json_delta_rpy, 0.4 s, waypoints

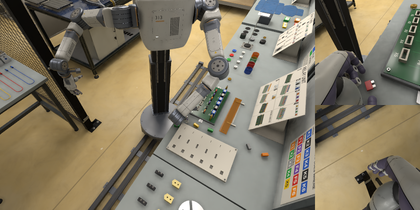R 62 -582 102, -66 24 -71, 67 -24 -71, 96, tips 15 -12 123, 21 106 124, 4 106 125, -13 107 122, -28 104 102. L 379 80 4, -3 46 -89, 100 6 0, 31, tips 16 -15 109, 16 -78 109, 6 -44 74, -10 -40 66, -21 -39 60. Base. Camera 984 -191 910, -62 9 -78, 17 99 -2

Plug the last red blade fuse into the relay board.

{"right": {"position": {"x": -0.1, "y": -0.1, "z": -0.2}, "thumb": {"thumb_x": 0.0, "thumb_y": 0.1, "thumb_z": 0.0}}, "left": {"position": {"x": -0.1, "y": 0.2, "z": -8.3}, "rotation": {"roll": -0.1, "pitch": -0.1, "yaw": -0.1}, "grip": 0.19, "thumb": {"thumb_x": 0.4, "thumb_y": -8.2, "thumb_z": -2.8}, "index": {"index_x": 1.8, "index_y": 10.4, "index_z": -1.1}, "middle": {"middle_x": 0.0, "middle_y": 0.1, "middle_z": 0.0}, "ring": {"ring_x": -0.1, "ring_y": -0.7, "ring_z": -0.4}, "little": {"little_x": 0.2, "little_y": 0.0, "little_z": 0.6}}, "base": {"forward": -0.1, "left": 0.1, "turn_left": 0.0}}
